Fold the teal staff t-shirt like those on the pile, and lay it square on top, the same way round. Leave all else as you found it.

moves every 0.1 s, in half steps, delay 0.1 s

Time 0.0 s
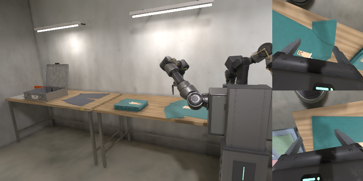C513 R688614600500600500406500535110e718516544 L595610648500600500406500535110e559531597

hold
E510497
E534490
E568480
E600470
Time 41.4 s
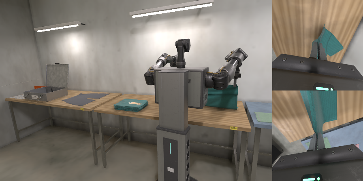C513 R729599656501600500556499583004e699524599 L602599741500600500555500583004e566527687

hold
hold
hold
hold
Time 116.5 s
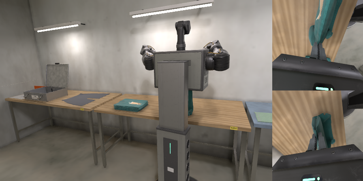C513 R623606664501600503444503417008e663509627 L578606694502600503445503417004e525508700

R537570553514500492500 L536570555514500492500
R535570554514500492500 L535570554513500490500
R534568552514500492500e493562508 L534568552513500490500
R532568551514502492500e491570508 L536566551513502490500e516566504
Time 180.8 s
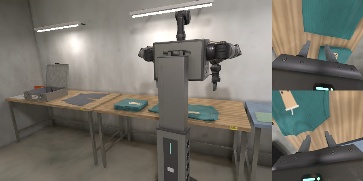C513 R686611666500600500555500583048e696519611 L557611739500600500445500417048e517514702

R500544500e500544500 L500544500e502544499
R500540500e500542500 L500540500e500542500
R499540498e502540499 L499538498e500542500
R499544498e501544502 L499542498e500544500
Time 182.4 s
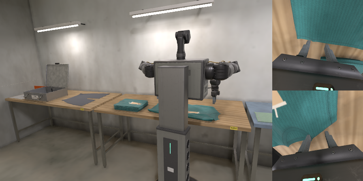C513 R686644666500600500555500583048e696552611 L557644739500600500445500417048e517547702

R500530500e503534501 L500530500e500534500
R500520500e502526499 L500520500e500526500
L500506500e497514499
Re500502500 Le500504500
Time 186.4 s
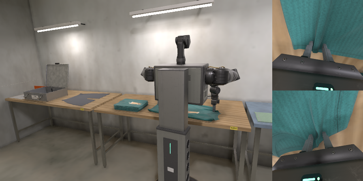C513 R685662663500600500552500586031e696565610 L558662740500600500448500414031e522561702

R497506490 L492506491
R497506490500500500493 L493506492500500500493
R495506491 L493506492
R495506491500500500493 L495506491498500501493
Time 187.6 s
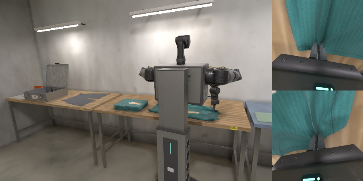C513 R683662660500600500552500586005e698565608 L556662736500600500448500414005e517560702

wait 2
R498498492 L496498493
R495490487498498501500 L493490488497498502500
R494480485497498502500 L489480485
R493472483 L488472484497500502500
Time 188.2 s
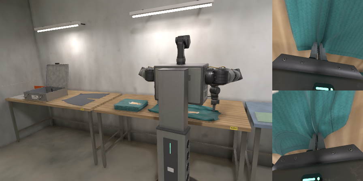C513 R683660658499600499551501586005e700563607 L555661735499600499449498414005e515559701

R491466480497500502500 L489466481
R490464478 L487464477497500502500
R489462476497500502500 L486462476497498502500
R489460472497500502500e516466491 L485460474495498503500
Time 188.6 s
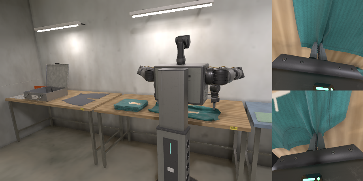C513 R681654654498600497551503586005e703559605 L552654730498600497449496414005e511554701

R488456470495500503500e513456490 L484456472
R487456469 L483454471495500503500
R484452468495500503500e510450490 L483452466
R483452466495500503500e507448489 L482452464495500503500
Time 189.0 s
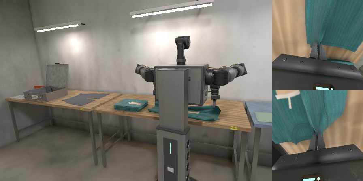C513 R678645648497600495551506586005e705551602 L549645725497600494450493414005e505549700

R482450464495500503500e506450487 L481450463495500503500e474460492
R480452461495498503500e509460483 L477450460495500503500e478456490
R480448461495498503500e505448485 L479448459495500503500e470460487
R480448461495500503500e503446485 L477448456495500503500e474462487
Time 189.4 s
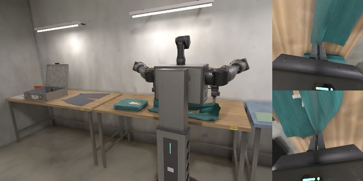C513 R674635641495600492550510586005e707541599 L545635717495600491450490414005e499541698

R478448457495500503500e505452481 L477448456495500503500e476458486
R477448456495500503500 L476448454493498504500
R477448456495500503500 L476448454
R477448456493500504500e501454478 L477448451495500503500e473460481
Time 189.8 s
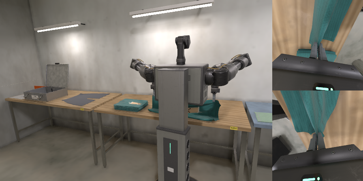C513 R670625633493599489550513586005e709532595 L541625708493599488451486414005e493535694

R476448454493498504500e497444479 L474448450495500503500e475458480
R475450452495498503500e499448478 L474448450493500504500e478456478
R477452451495500503500e502460476 L474450450493498504500e475460477
R478452453495500503500 L474452450e474466475
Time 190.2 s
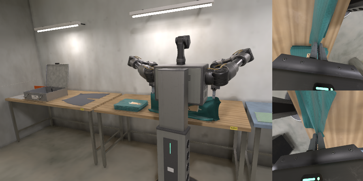C513 R665615623492599485549517586005e709523591 L535615698491598485451482415005e488526690

R479454455495500503500 L475454452495500503500e472468475
R476456454495498503500 L475456452495500503500e476468474
R476458454495500503500 L475456452495500503500e476470474
R477458456495500503500 L475458452495500503500e474478475
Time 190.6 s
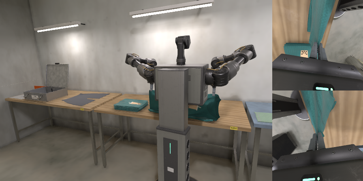C513 R661606614490598483548520585005e709517585 L531606689490598482452479415005e482520685

R478460457495500503500 L476460454495500503500e479476475
R478462457495498503500 L478462457495498503500e478472473
R480466461 L479466459e478476473
R481470463497500502500 L480468461497500502500
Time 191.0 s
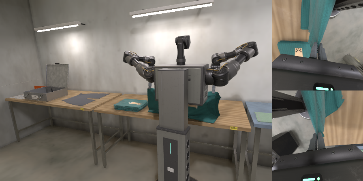C513 R656599606489597480548523585005e710511581 L526598680489597480453477415005e477515679

R483472466497500502500 L482472464495500503500
R483474471495500503500 L484474468
R488478475 L486478471497500502500e487486482
R490482478 L486482476e489484481
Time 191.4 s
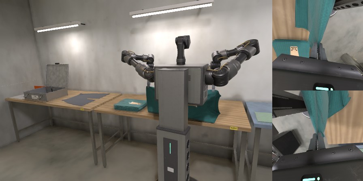C513 R653594600487597478548525584005e710508577 L523593674488597478453474416005e473514676

R493488483 L491488484
hold
L500498500498500501500
L501500502
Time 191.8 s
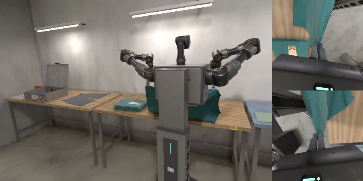C513 R652592598487597478547526584005e710507576 L522592672487596477453474416005e472512674

hold
hold
hold
R497498499 L501498497
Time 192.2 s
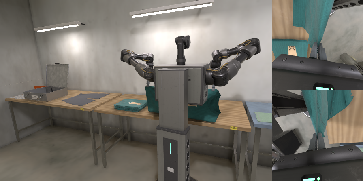C513 R652592598487597478547526584005e710507576 L522592672487596477453473416005e472512674

L502498499
hold
hold
hold
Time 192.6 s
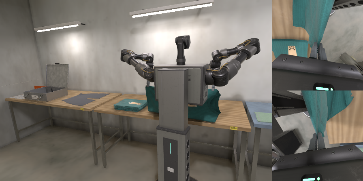C513 R652592598487597478547526584005e710507576 L522592672487596477453473416005e472512674

hold
hold
hold
hold
hold
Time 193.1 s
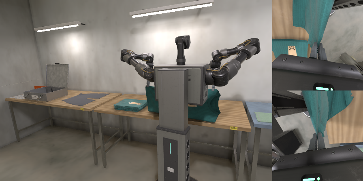C513 R652592598487597478547526584005e710507576 L522592672487596477453473416005e472512674

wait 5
L500498500
R500490500e498488501 L500488500e500490500
R500474500e498474501 L500474500e500474500
R500458500e498458501 L500458500e499458498
R501446497e498450497 L499446498e499450498
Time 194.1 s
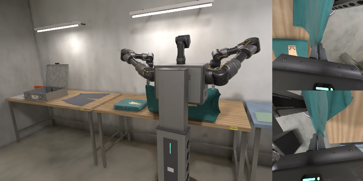C513 R652589599487597478547526584005e709503576 L522588672487596477453473416005e472508674

R501440497e497444495 L499440498e500448496
R501444497e498448497 L500446500e499450498
R500450500e498452501 L500450500e500452500
R500454500498500501500e499454503 L500454500e500452500
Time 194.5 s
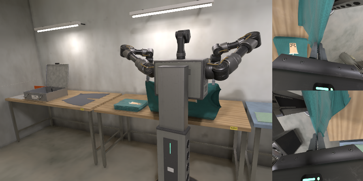C513 R652578598487597478547526584005e709492575 L522577672487596477453473416005e472498674

R500454500e499454503 L500454500e500452500
R500452500e499452503 L500452500e500452500
R500454500e499452503 L499454498e501452502
R500462500e501458506 L499462498e500456504
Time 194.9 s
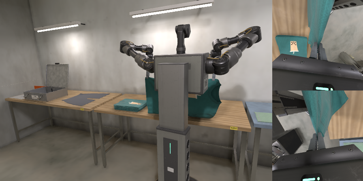C513 R652569598487596477547526584005e709483576 L522568672487596477453473416005e472488674

R499478498e501472506 L500476500e500470504
R502492499e499488503
Re499498498
hold
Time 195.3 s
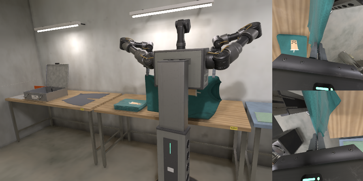C513 R652565598487596477547527584005e709479576 L522564672487596477453473416005e472485674

hold
R499498498
hold
L500500500
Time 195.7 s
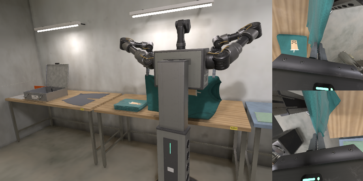C513 R652565598487596477547526584005e709479576 L522564672487596477453473416005e472485674

hold
hold
hold
hold
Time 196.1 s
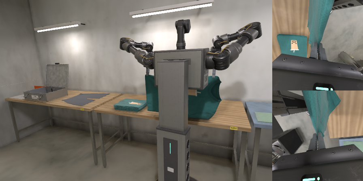C513 R652565598487596477547526584005e709479576 L522564672487596477453473416005e472485674

hold
hold
hold
hold
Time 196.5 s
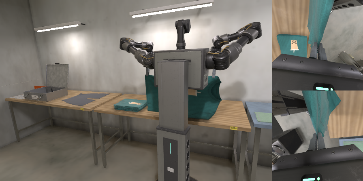C513 R652565598487596477547526584005e709479576 L522564672487596477453473416005e472485674

hold
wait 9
R506504506502500499500 L504508507502500499500
R511512515 L508518514
R516522523501500497500 L513526523502500499500
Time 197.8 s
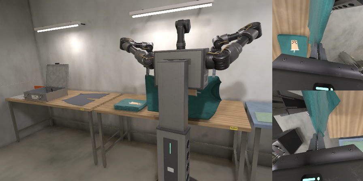C513 R653566599487597478547526584005e710480577 L523566673487597477453474416005e473485675

R517528529 L517528529502500499500
R519532533502500499500 L520532535
R521536536 L521536536502500499500
R524538537503500498500 L524538537503500498500
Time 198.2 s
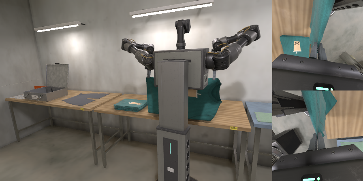C513 R657572606488597478548525584005e710485581 L526572679488597478453475416005e478487680

R525540539 L525540539
R526542541 L525542543503500498500e537508525
R525544543502500499500 L523544544
R525544543503500498500 L525542543503500498500
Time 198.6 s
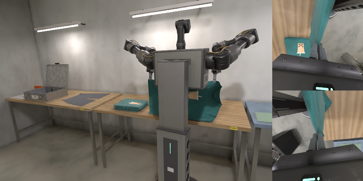C513 R661580614489597479548524585005e710491586 L531580688488597479453476415005e485489685

R525542543 L524542542
R525540539 L523540540
R524536537502500499500 L521538536503500498500e527532524
R522534534503500498500 L522534534e524530521
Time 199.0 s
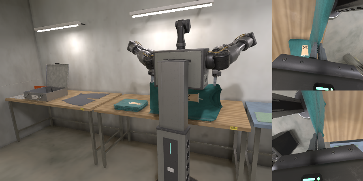C513 R666588622489597480548523585005e709497591 L536589696489597480452478415005e492493690

R518530531 L520530530e522524518
R515526526 L515524526
R512520521 L512520521502500499500
R507512512 L507512512
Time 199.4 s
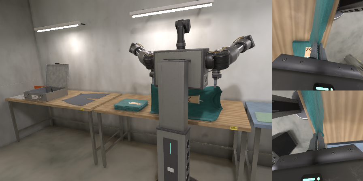C513 R669594628490598481548521585005e708500594 L539594701490598481452479415005e496497693

hold
hold
hold
hold
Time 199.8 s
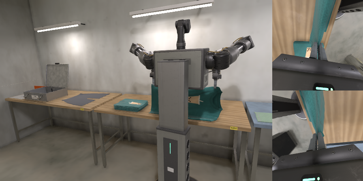C513 R669594628490598482548521585005e708501594 L539595702490598482452479415005e496498693

hold
hold
L500498500
R499498498e498494497 Le499502498
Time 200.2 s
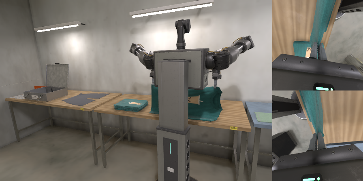C513 R669595628490598482548521585005e708501594 L539595702490598482452479415005e496498693

Re497498495 Le497506495
Re496502493 L499498498e496510493
R500496500e498508492 Le496512493
Re498508492 Le496514493
